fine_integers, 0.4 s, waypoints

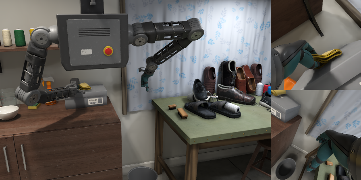R 329 -377 230, -1 0 -100, 100 0 -1, 96, tips 15 -13 123, 21 106 124, 4 106 125, -12 107 122. L 549 89 211, 78 -13 -61, -61 9 -79, 10, tips 15 -33 125, 21 -57 126, 4 -57 126, -12 -63 121. Base. Camera -1293 112 749, 92 -24 -30, -25 -97 -1
32924,-37680,22953,-22201,-22192,91,9600,1524,-1254,12276,2102,10567,12399,377,10642,12492,-1240,10673,12158,54877,8894,21062,-15674,18256,-9031,965,1533,-3251,12504,2122,-5704,12596,425,-5727,12564,-1235,-6263,12127,0,0,0

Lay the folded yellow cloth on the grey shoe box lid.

32925,-37690,22959,-22202,-22191,91,9600,1530,-1260,12275,2097,10599,12379,384,10627,12456,-1235,10640,12168,54956,9031,21488,-15710,18220,-9017,4164,1529,-1824,12462,2124,-7538,12598,423,-7509,12558,-1237,-7607,12156,-2,21,-3
